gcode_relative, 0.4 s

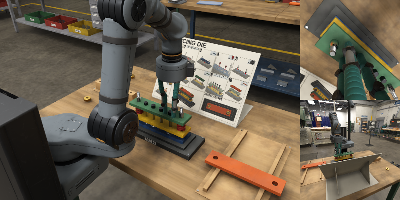R 400 -150 137, 1 0 -100, -100 10 -1, 26. Base. Camera -294 -560 686, 69 50 -53, 57 -82 -3

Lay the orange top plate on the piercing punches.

G91 G1 X-1.0 Y-3.0 Z28.6
